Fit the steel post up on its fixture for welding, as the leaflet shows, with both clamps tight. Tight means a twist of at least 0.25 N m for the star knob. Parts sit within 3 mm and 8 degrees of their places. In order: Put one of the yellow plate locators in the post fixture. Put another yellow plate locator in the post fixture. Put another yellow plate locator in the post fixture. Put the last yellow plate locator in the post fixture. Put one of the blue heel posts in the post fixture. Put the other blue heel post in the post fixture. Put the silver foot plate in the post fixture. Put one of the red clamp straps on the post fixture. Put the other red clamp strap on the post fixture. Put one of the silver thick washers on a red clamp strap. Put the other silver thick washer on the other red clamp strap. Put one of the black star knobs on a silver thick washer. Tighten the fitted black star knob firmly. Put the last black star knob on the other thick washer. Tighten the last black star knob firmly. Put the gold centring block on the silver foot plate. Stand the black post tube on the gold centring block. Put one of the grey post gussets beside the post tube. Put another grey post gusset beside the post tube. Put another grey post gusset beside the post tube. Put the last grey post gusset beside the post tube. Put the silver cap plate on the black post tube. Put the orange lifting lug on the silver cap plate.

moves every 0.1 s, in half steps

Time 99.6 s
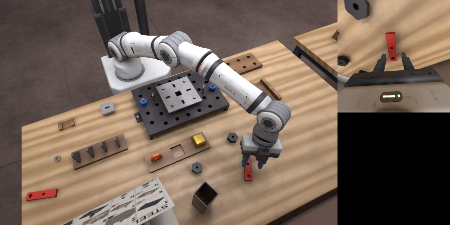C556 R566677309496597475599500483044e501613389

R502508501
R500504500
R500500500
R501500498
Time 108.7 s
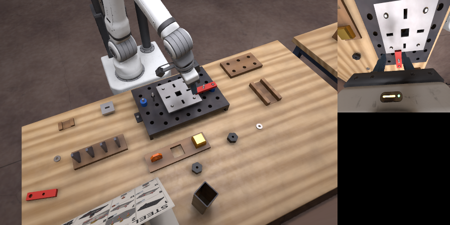C556 R512653379522597508468500595044e448558440

R393508426498506506500
R394506429497506508500
R394506429497504508500
R395508427498504506500
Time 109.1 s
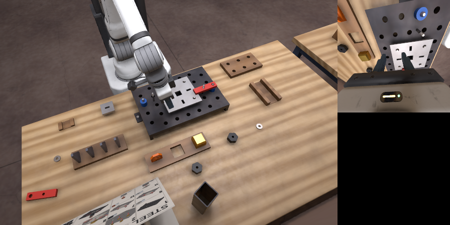C556 R489654364519598506471500596044e445559436

R393508426498506506500
R393508426497506508500
R393508426497506508500
R392508425498506506500
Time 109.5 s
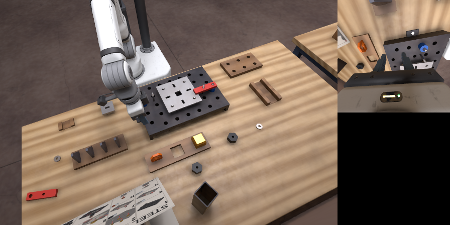C556 R467656348515599504475500597044e442560428

R392508425498506506500
R390508426497506508500
R392510427497506508500
R394510429497506508500
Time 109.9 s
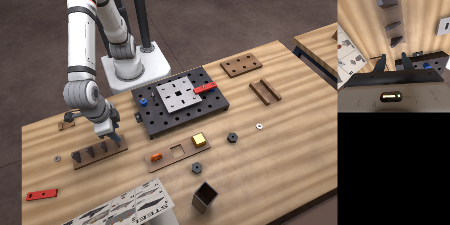C556 R443657333511599502480500598044e437564416

R398510427497504508500
R398508427498504506500
R393508426498506506500
R392508427498506506500
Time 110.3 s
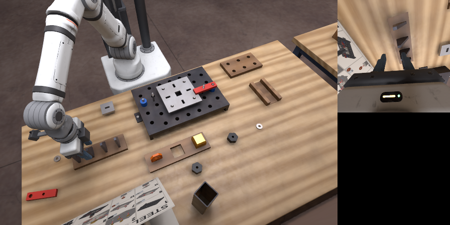C556 R421659318507600501484500599044e430571403

R392508427498506506500
R392508425498506506500
R393508423498504506500
R396512425498504506500
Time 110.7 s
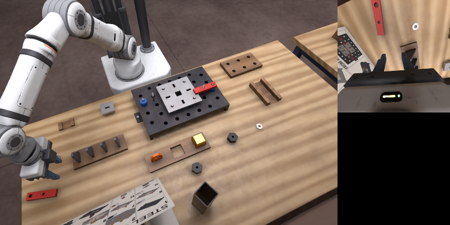C556 R397660302504600500487500599044e420583388

R398528429498504506500
R412550440498504506500
R443574460
R471578479498502503500
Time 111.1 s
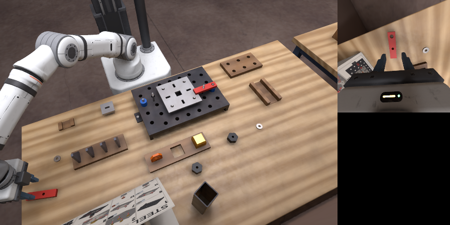C556 R379670290500600500490500599044e410599376

R490560490
R500538497
R503520500
R503510500
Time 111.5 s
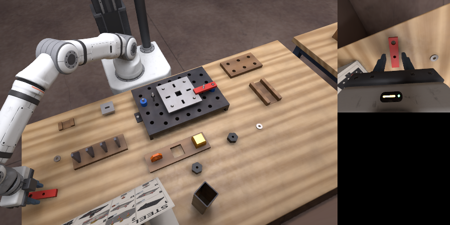C556 R378679289500600499490501600044e409602374

hold
R500502500
hold
hold
hold
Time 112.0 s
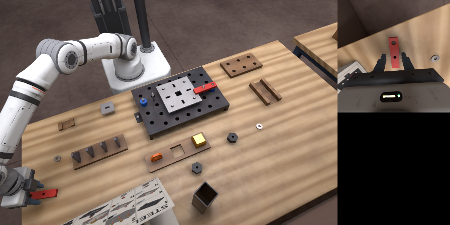C556 R378680289499600499490501600044e409602374

R500512503502502501500
R501522506
R502522504
R500512500
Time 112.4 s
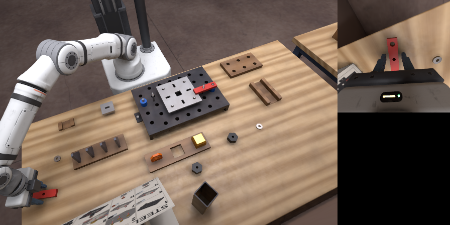C556 R378684290499600500491500600044e409603373

R498506499
hold
hold
R500500500500500500460
R500500500500500500460
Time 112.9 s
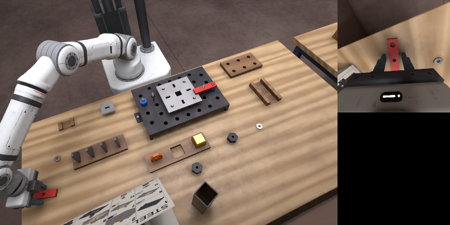C556 R378684289499600500491500600044e409603373

R500500500500500500460
R502498501500500500460
hold
hold
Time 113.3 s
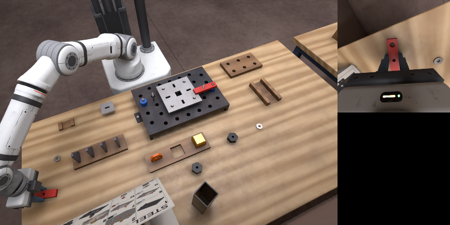C556 R378684289499600500491500600026e409603373

hold
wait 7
R498474499
R499446502
R505424506500498500500
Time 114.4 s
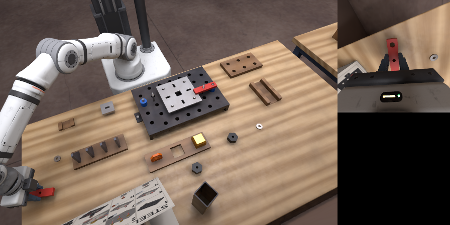C556 R378677290499600500491500600026e409602374

R515416514500496500500
R533420529500496500500
R551430548500496500500
R567450567500496500500
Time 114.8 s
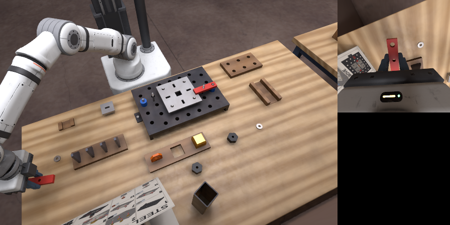C556 R387662297499600499488501599026e414590382

R579468581501494498500
R586478589501494498500
R588480590500494500500
R586480589500494500500
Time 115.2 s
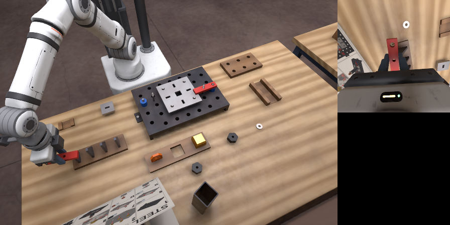C556 R405657316499600499483501599026e424573399

R587480587501492498500
R586482586501492498500
R583482586501492498500
R582482584501494498500
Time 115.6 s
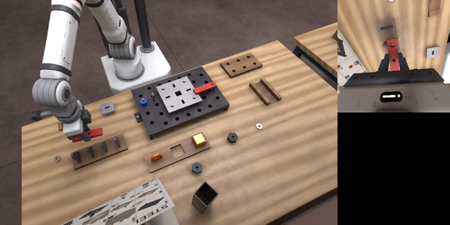C556 R423654334499600499478501598026e433563418

R584484582501494498500
R589482581500492500500
R591480582500492500500
R587480584501494498500
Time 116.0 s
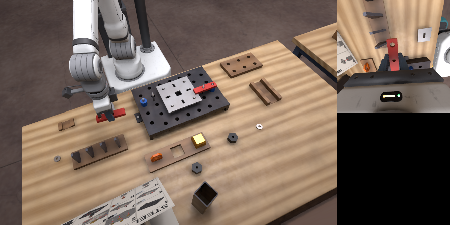C556 R442650352499600498473501596026e438558436

R582480584501494498500
R582480584501494498500
R585482580503494500500
R588488580503494500500
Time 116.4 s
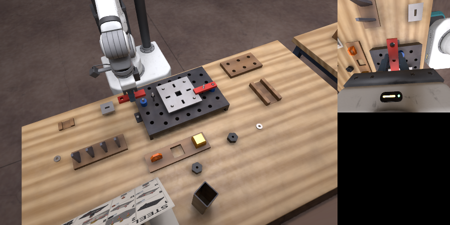C556 R460647369499600499469501595026e438557451

R586498579501494498500
R567526564
R543552542501496498500
R524552518
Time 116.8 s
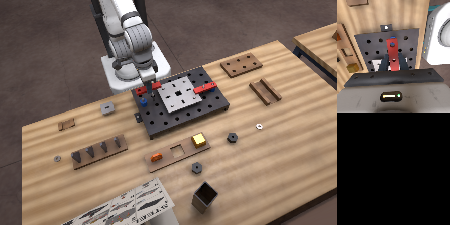C556 R473654381499600499465501594026e435557457

R509534504
R500518500
R500510500
hold
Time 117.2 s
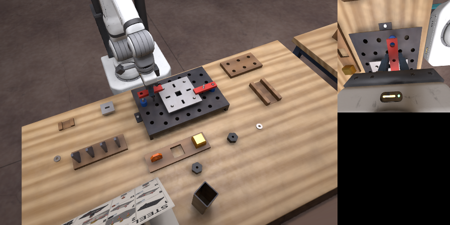C556 R473658382500600499465501594026e437557454

R500500500
R500500500
hold
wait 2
R500500500
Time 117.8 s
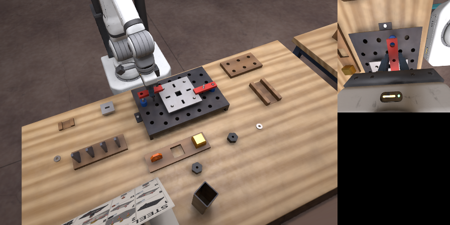C556 R473658381500600499465501594026e437557454

R498504499
R498506499
R500506500
R500508500
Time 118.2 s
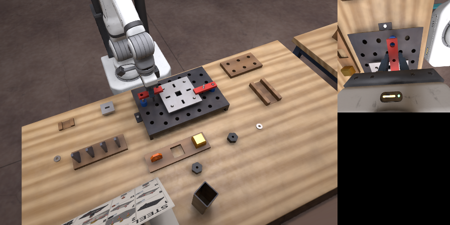C556 R473660381500600499465501594026e437557453

R500510500
R500510500
R500508500
R500508500
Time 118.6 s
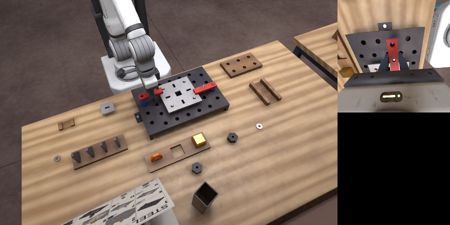C556 R473662381499600499465501594026e438557452

R500508500
R500510500
R499510502
R499508502
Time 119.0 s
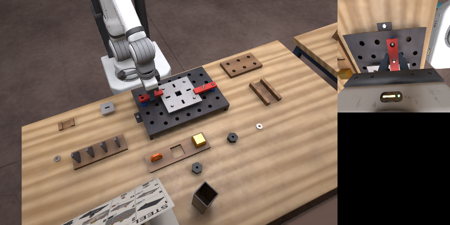C556 R473665381499600499465501594026e438557451

R500508500
R500508500
R500510500
R500508500
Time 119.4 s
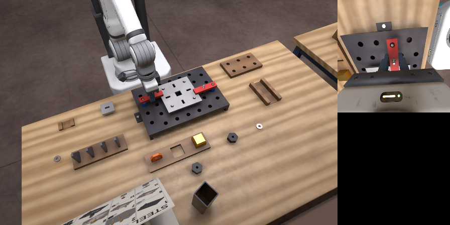C556 R473667381499600499465500594026e439557450

R500508500
R500508500
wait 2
R500498500
hold
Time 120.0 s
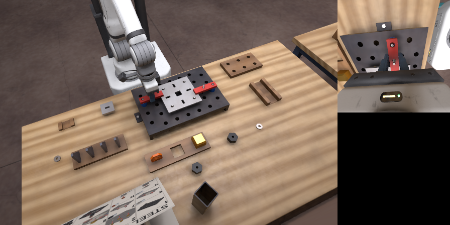C556 R473667381499600499465501594026e439557449

hold
hold
R501500498500500500514
R501500498500500500511
R500500500
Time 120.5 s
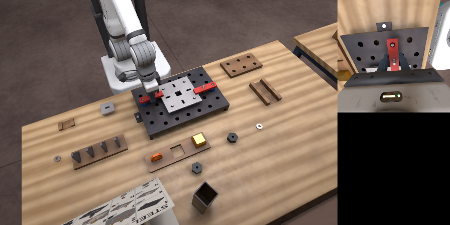C556 R473667381499600499465500594035e439557449

hold
hold
hold
R500494500500500500505
R501480498500502500500
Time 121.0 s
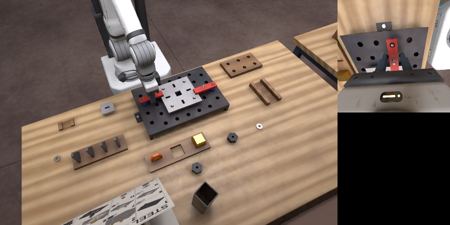C556 R473667381499600499465500594037e439557450

R508462499500504500500
R521444498500506500500
R543444492500508500500
R574464480500514500500
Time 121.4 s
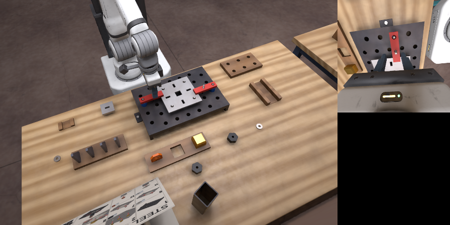C556 R478657381499600499470501595042e438557452

R601488471500518500500
R615504469500520500500
R621512471500522500500
R621516471501522498500
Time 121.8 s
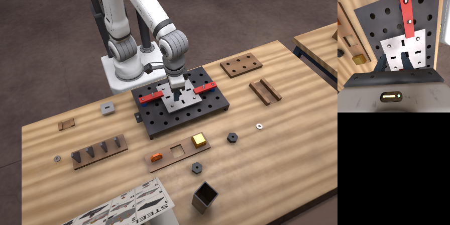C556 R502656374498600499484501599042e449559438

R621518471501524498500
R621520468500526497500
R622520466498526499500
R621518468498526499500
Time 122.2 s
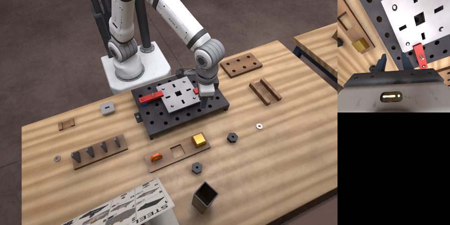C556 R528660367498600499502501600042e466565425

R620514472500526497500
R619514471500524497500
R620516469501524498500
R623518469500524500500
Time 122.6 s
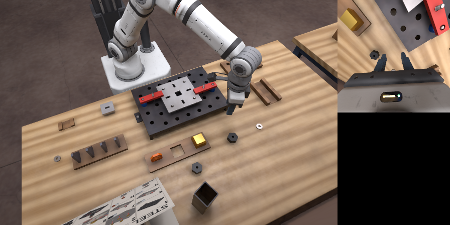C556 R554663361498600500521500598042e485577415

R623520469498522499500
R620524469500520497500
R604536470500520497500
R575564479498516499500
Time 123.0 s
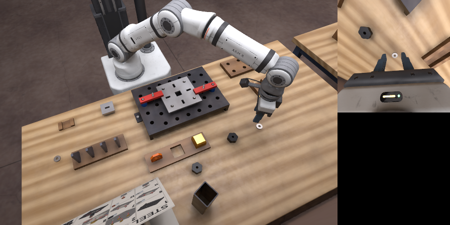C556 R579668355498600500536500593042e504598406

R546576489498512499500
R519558494
R504532498
R497516500
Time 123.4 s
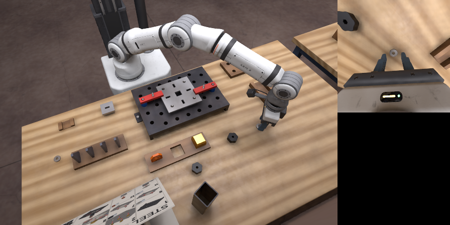C556 R585680353499600500541501591042e509607404

R498510499
R500504500
R500502500
hold
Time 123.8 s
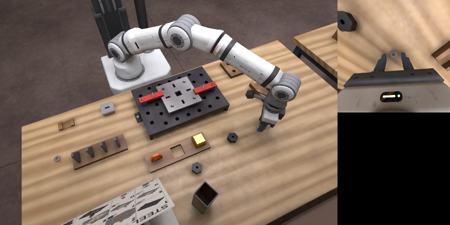C556 R585682353499600500541501591042e509607404

R500500500
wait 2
R499508502
R497516500
R497516500
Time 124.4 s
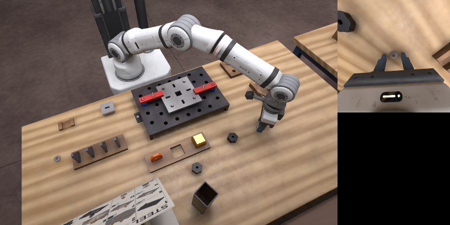C556 R585684353499600499541501591042e509608404

R500510500
R500504500
hold
hold
R500502500500502500460
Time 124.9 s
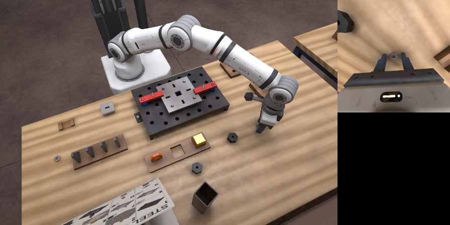C556 R585685353499600500541501591042e509608403

R500502500500502500460
R500502500500500500460
R500502500500500500463
hold
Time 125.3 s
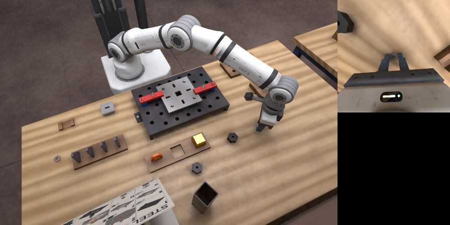C556 R585685353499600500541501591025e509608403

hold
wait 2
R500484500
R499464502
R492444507
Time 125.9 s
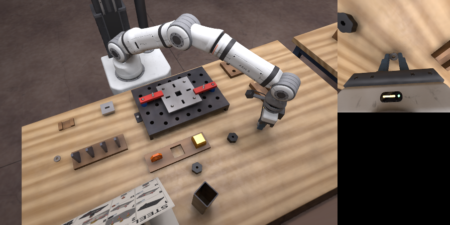C556 R584680353499600500542501591025e509607404

R482436514
R460436527
R436440542
R417446555
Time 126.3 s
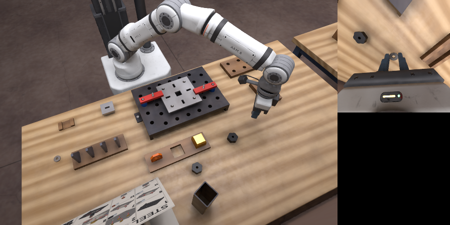C556 R574667361500600499542501591025e501593409

R408452561
R406454563
R406452563
R408450564
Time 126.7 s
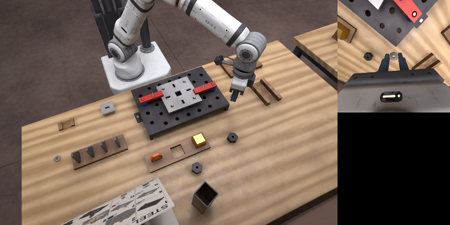C556 R554657374500600499542501591025e483573422

R407452565
R405454564
R408462561
R424500548
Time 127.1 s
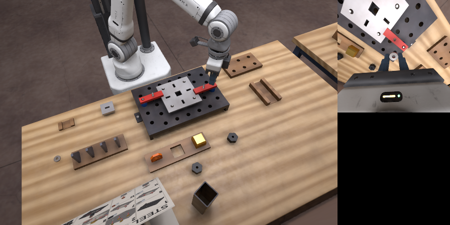C556 R535649388500600499542501591025e463562435

R448540533
R474550515
R492536504
R500520500
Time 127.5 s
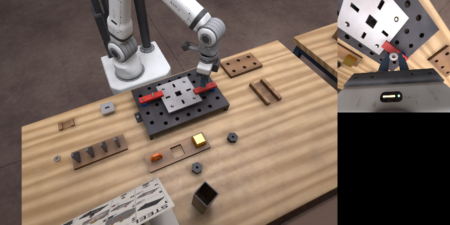C556 R530658391499600500542501591025e459561438

R501510498
R500504500
R500504500
hold
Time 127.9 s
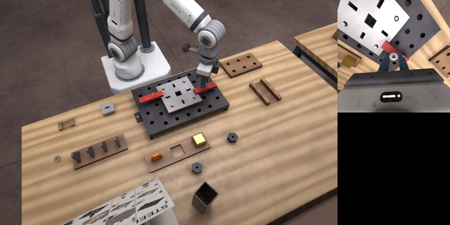C556 R530659391499600500542501591025e460561437

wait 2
R499500502
R498504503
R498506503
R499510502
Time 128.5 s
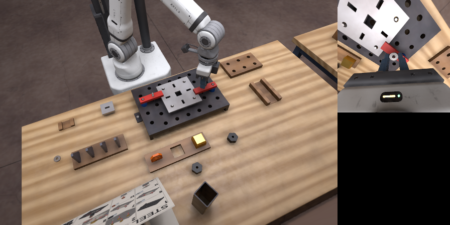C556 R529660391499600500542501591025e460561437

R500510500
R501510498
R501516498
R501520498
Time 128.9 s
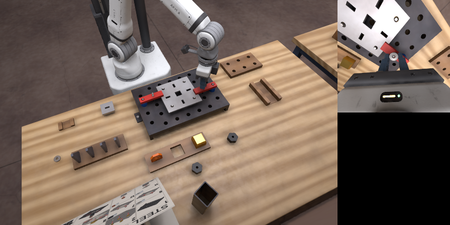C556 R529661391499600499541501591025e461561437

R500518500
R499510502
R499510502
R499512502
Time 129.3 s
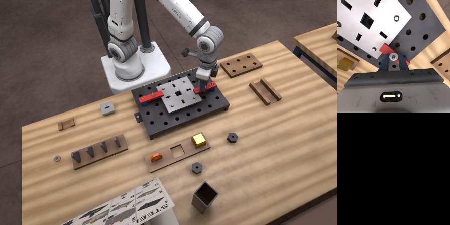C556 R529664391499600499542501591025e462561436

R497510500
hold
hold
R500500500500500500500
hold
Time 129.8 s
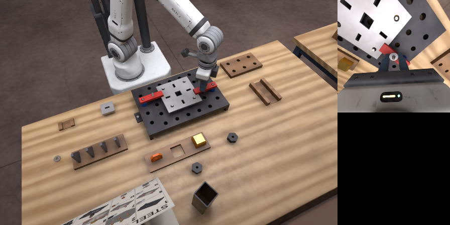C556 R529664391499600499541501591025e462561436

hold
hold
R500500500500500500514
R500500500500500500512
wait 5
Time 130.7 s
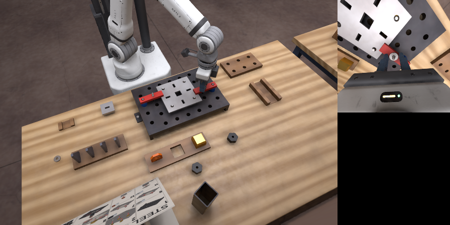C556 R529664391499600499541501591035e462561436

hold
R500494500500500500505
R498478499502502501500
R494462498502504501500
